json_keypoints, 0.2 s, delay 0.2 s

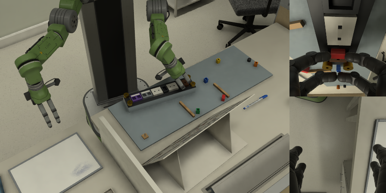R 407 -428 92, 0 0 -100, 97 25 0, 126, tips 18 -74 147, 18 74 147, -18 74 147, -18 -74 147. L 450 180 68, 1 47 -88, -100 1 0, 21, tips 18 19 131, 18 -19 131, -18 -8 126, -18 7 126. Base. Camera 1370 -361 1129, -63 24 -74, 37 93 -2
{"right": {"points": [407.1, -428.3, 211.8, 336.8, -446.8, 91.6, 478.0, -409.6, 91.9], "thumb": [18.4, -73.8, 146.7], "index": [18.4, 73.7, 146.7], "middle": [-18.4, 73.7, 146.7], "ring": [-18.4, -73.7, 146.7]}, "left": {"points": [448.8, 123.5, 173.5, 429.0, 180.2, 67.6, 470.5, 179.8, 67.8], "thumb": [18.3, 18.5, 131.0], "index": [18.4, -19.0, 131.0], "middle": [-18.4, -8.1, 125.9], "ring": [-18.4, 7.2, 125.9]}, "base": [0.0, 0.0, 0.000]}

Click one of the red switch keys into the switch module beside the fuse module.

{"right": {"points": [407.0, -428.1, 211.9, 336.6, -446.5, 91.8, 477.9, -409.4, 92.1], "index": [18.4, 73.6, 146.7], "middle": [-18.4, 73.6, 146.7], "ring": [-18.4, -73.6, 146.7]}, "left": {"points": [449.1, 125.5, 181.7, 422.7, 182.4, 76.1, 475.4, 182.0, 75.8], "thumb": [18.3, 23.3, 129.9], "index": [18.4, -24.7, 130.0], "middle": [-18.4, -19.8, 128.4], "ring": [-18.4, 19.9, 128.3]}}
